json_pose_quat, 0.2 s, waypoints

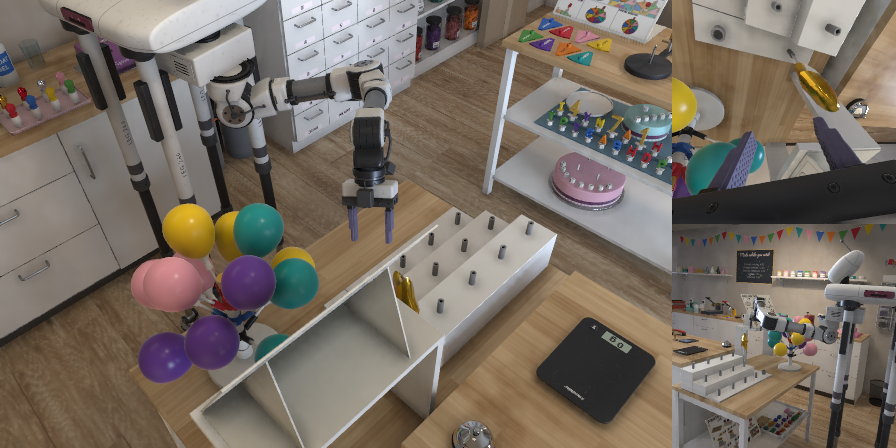R 806 -146 1118, 28 -33 -90, 91 38 15, 66. Base. Camera 1327 -838 2004, -48 53 -70, 77 63 -5
{"arm": {"position": [0.806, -0.146, 1.118], "rotation": [0.217, 0.553, 0.802, -0.058], "gripper": 0.066}, "base": [0.000, 0.000, 0.000]}

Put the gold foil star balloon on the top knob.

{"arm": {"position": [0.826, -0.141, 1.101], "rotation": [0.230, 0.478, 0.845, -0.068]}}
